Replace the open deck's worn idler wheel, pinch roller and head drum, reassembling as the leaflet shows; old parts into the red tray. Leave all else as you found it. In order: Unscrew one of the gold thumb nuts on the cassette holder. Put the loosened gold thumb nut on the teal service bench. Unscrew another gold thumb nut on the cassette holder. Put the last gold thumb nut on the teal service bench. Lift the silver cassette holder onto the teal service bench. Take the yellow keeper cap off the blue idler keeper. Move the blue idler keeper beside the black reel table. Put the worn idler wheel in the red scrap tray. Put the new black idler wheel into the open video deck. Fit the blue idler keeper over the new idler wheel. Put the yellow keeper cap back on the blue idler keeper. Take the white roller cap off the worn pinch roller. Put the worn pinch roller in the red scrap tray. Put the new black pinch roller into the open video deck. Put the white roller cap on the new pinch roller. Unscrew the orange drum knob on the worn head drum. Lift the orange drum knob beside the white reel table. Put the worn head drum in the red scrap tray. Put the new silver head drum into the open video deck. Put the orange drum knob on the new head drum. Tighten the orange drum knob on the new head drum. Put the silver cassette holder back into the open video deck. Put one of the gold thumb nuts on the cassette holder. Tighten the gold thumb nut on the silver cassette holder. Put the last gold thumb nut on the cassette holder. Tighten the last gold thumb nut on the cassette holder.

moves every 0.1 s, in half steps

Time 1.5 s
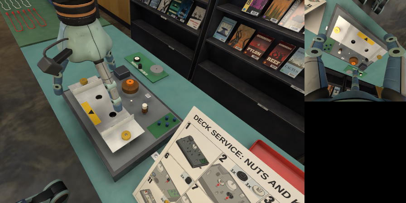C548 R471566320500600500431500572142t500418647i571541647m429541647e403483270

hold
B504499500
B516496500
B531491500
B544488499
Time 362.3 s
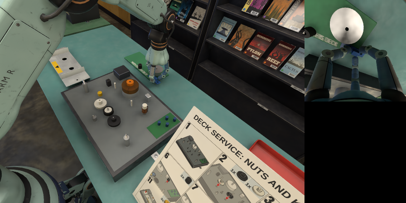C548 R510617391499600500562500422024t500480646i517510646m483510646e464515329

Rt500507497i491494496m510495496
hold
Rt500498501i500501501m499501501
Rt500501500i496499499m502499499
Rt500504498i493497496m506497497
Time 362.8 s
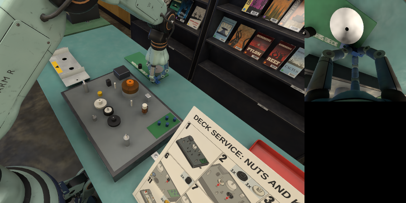C548 R510617391499600500562500422017t500483645i514507646m486508645e464515329

Ri493497496
Ri493497497m507497497
Rt500504499
hold
hold
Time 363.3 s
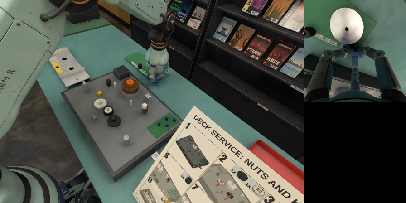C548 R510617391499600500562500422014t500484645i513507645m486507645e464515329

hold
Rm507497497
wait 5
R500498500
R500494500
R500490500
R500488500
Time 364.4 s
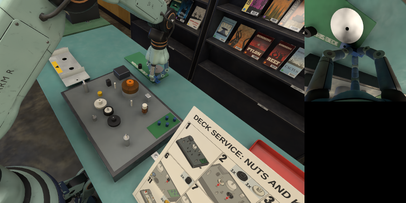C548 R510616391499600500562500422014t500484645i513507645m487507645e464514329

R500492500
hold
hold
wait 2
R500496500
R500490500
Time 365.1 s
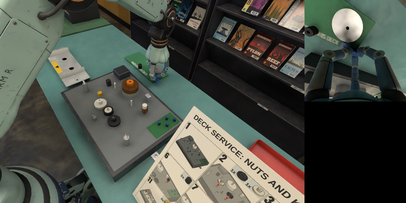C548 R510614391499600500562500422014t500484645i513507645m487507645e464514329

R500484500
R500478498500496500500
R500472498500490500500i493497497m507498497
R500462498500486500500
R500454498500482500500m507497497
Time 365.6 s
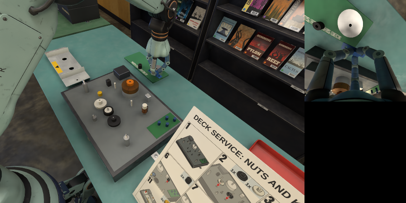C548 R510606391500600500568500427011t500487644i512505645m487507645e462511327

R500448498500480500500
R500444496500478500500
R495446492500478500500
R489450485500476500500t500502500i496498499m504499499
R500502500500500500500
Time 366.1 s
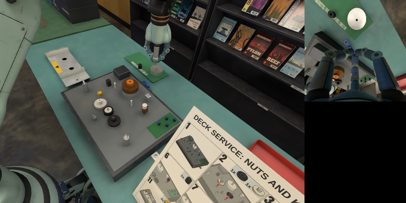C548 R508593389500600500581500442002t500489644i507503643m493504642e459505322

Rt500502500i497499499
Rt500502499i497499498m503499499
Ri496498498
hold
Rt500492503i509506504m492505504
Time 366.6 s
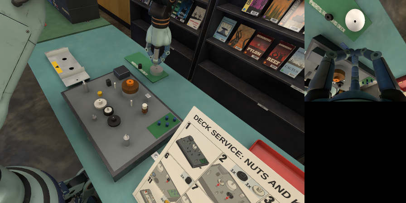C548 R509596390500600500578500438001t500490643i506503643m493503643e460507324

R502502500500498500500t500486503i515509504m486509504
R502502496500494498500t500492503i509506503m492505503
R501504492500488498500t500487501i514508501m487508501
R503506488498486498500t500490501i509505501
R507508485498484498500t500487500i512507500m488507500
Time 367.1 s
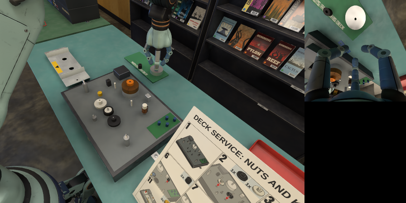C548 R510597388501600499584499445039t500471647i524514647m476514646e460506323

R507506483500482498500t500489500i509505500m490505500
R507508482500482498500t500490499i510506499m490505500
R507510483498482496500t500492500i507504500m493504500
R507512483498480496500t500490500i510506500m490506500
R507514485500480498500i507504500m494504500
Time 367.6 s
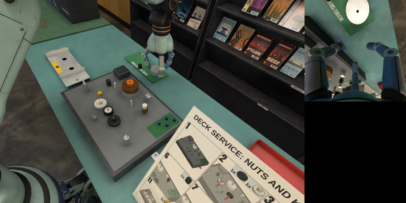C548 R512600383504600499592496461070t500456647i537521647m463521647e460505321

R507516489500480498500t500489500i511506500m489507500
R506518494498482498500t500480500i518511500m482511500
R504518496498484498500t500469500i527515500m473516500
R502516496500484498500t500478500i522513500
R500510498500486498500t500487499
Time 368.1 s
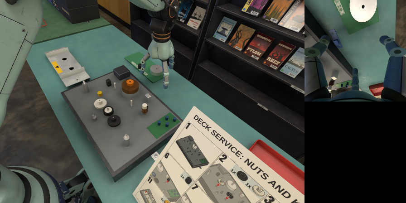C548 R513604382506600499597494477134t500425647i565538647m435538647e460505321

R500506498500488498500t500496499
Rm498501500
R500500500500498498500t500499500
R500500500
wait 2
R500502500
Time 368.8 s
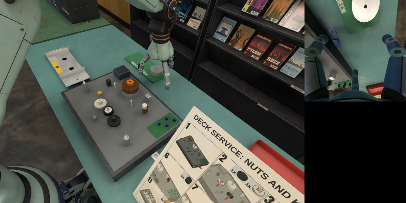C548 R513605382507600499598493481140t500422647i567539647m432539647e460505321

R500506500
R500510500
R500510500
R500510500
R500510500
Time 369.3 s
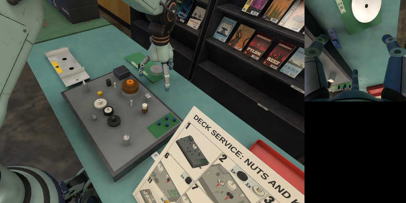C548 R513607382507600499598493481140t500422647i567539647m432539647e461506322

R500512500
R502512500
R502512500
R500510500
R500510502
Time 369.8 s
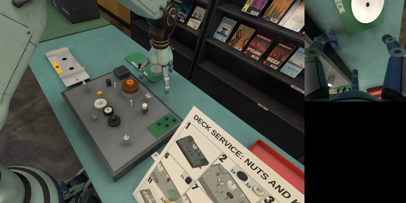C548 R514610382507600499598493481140t500422647i567539647m432539647e461507322

R500512502
R500512500
R500510500
R500510500
R502510500
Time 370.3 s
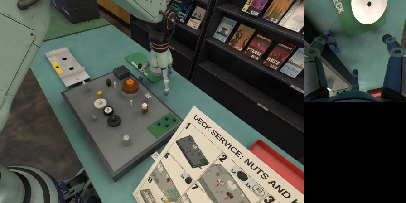C548 R514613382507600499598493481140t500422647i567539647m432539647e462508323

R502510498
R500510498
R500510500
hold
R500504500
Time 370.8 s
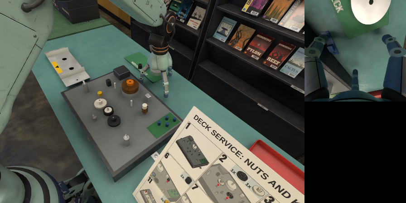C548 R514616382507600499598493481140t500422647i567539647m432539647e463509324

hold
hold
R500502500
hold
R500502500
R500502500
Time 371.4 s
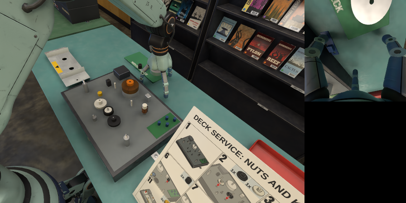C548 R514616382507600499598493481140t500422647i567539647m432539647e463509324

R500504500
hold
R500502500
R500502500
hold
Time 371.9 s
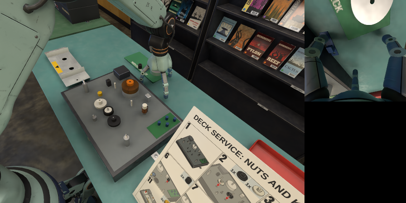C548 R514617382507600499598493481140t500422647i567539647m432539647e463509324

R500502500
R498502500
R498502500
R500502500
R500504500
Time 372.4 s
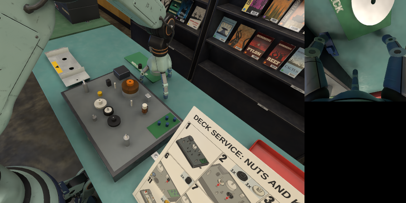C548 R514618382507600499598493481140t500422647i567539647m432539647e463509324

hold
R500502502
R500502502
hold
R500504500
hold
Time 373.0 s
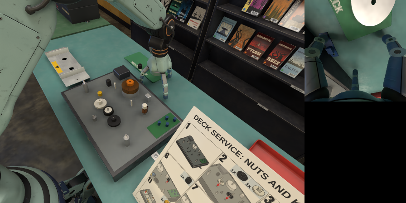C548 R514618382507600499598493481141t500422647i567539647m432539647e463510325

R500500500
hold
hold
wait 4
R502500500
R504500498
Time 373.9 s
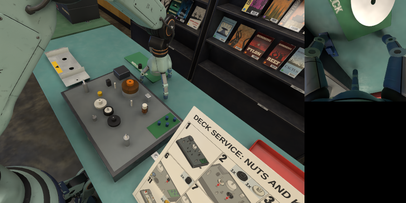C548 R514618382507600499598493481140t500422647i567539647m432539647e463510325

R508500497
R508500497
R508500497
R510500497
R510502497
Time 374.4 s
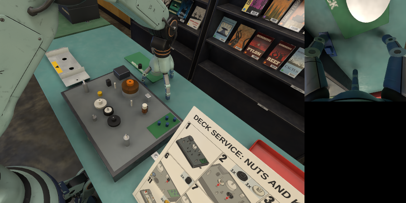C548 R516618381507600499598493481140t500422647i567539647m432539647e464510325

R510502497
R508500497
R508500497
R510500497
R510502497
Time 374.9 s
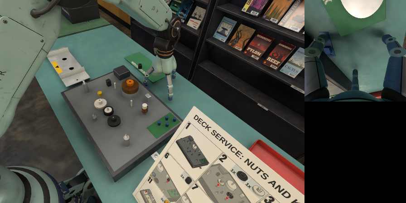C548 R519618380507600499598493481141t500422647i567539647m432539647e465511324

R508502499
R506502500
hold
R502500500
hold
Rt500502501
hold
R502500500
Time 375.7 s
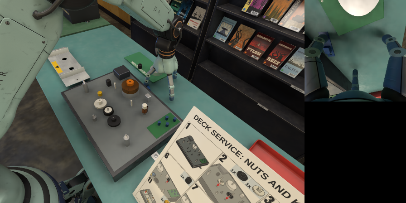C548 R520618380507600499598493481141t500421647i567539647m432539647e466512324

R504500498t500502500
R508502497
R510502497
R510500497
R512500495
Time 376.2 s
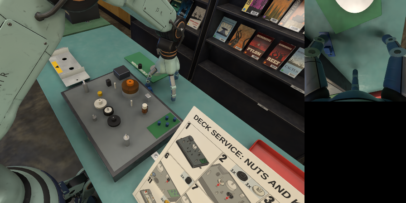C548 R522618380507600499598493481140t500422646i567539647m432539647e467512324

R512502495
R510502497
R510500497
R512500497
R512500497
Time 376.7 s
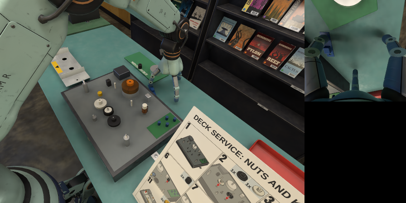C548 R525618379507600499598493481140t500423646i567539647m432539647e468513324

R510500497t500500501
R510500497t500499500
R512500499
R512500499
R512500501
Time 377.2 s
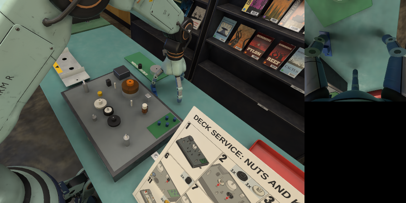C548 R527618378507600499598493481141t500422647i567539647m432539647e470514324

R512500501
R510500501
R510500503
R510500505
R510500505
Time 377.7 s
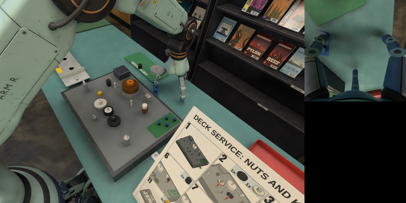C548 R530618379507600499598493481141t500422647i567539647m432539647e471516325

R510500505
R510500503
R510500503
R508500505
R508502505
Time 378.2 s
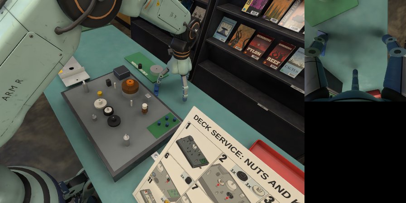C548 R533618380507600499598493481141t500422647i567539647m432539647e473518326

R511502507
R510500505
R510500505
R510500505
R510500505
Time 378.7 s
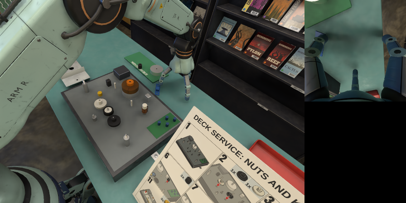C548 R536618382507600499598493481141t500421646i567539647m432539647e474521327

R508500505
R504500504
hold
hold
R502498500
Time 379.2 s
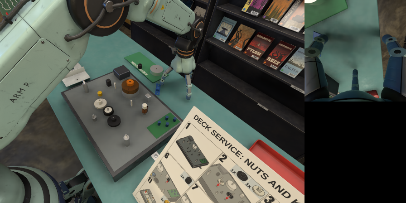C548 R537618382507600499598493481141t500421646i567539647m432539647e475522327

R502496502
R500492500
R500488500
R500486500500506500500
R500484500500512502500t500506500i496498500m504498500
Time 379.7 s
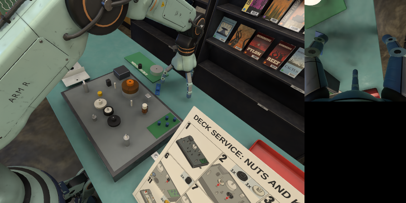C548 R537615382507600499597493478140t500422646i567539647m432539647e475522327

R498482500500516502500
R498482500500518500500t500510500i492495500m508495500
R496482500502520500500t500503500i497498500m503498500
R494482498502522500500t500507500i493496500m507496500
R490486497500522502500t500507500i497498500m503498500
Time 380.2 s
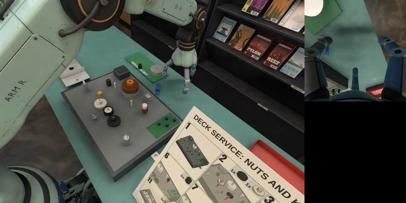C548 R536610382506600499591494460119t500433647i558534647m441534647e474520326

R484488497500524502500t500508500i492496500m508495500
R482494497500526502500t500507500i492495500m509495500
R484498497500528500500t500506500i491495500m509495500
R484500497502528500500t500506500i491495500m509495500
R480498495502528502500t500506500i493496500m507496500
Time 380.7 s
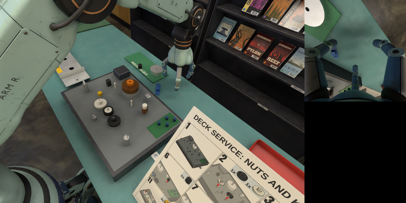C548 R531609381505600498578495438094t500444647i547527647m453527647e471516325

R480498495500528502500t500506500i492495500m508495500
R482500495500530502500t500507500i492495500m508495500
R482500497502530502500t500507500i491495500m509495500
R482500497502530500500t500508500i492495500m508495500
R484500495500530500500t500511500i495497500m505497500
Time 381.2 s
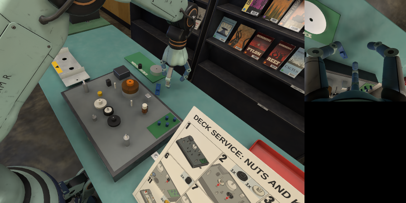C548 R526609380503600498558497419069t500455647i536520647m464520647e469513324

R484500495500530502500t500512500i491495500m509495500
R482498497502530502500t500512500i495497500m505497500
R480500497502530502500t500512500i491495500m509495500
R480500497500530502500t500502500i497498499m503498499
R482500495500528502500t500504499i492495498m508495498
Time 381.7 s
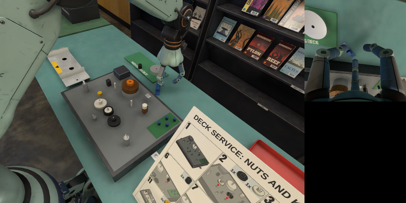C548 R521609379501600498532498405046t500469647i527515647m473515647e467510322

R482498495502528500500t500505500i491495500m509495500
R482500495502528500500t500502500i499499500m501500500
R482500497500526502500t500505499i496498499m504498499
R482502497500524502500t500505500i496498500m504498500
R482502495502524502500i496498500m504498500
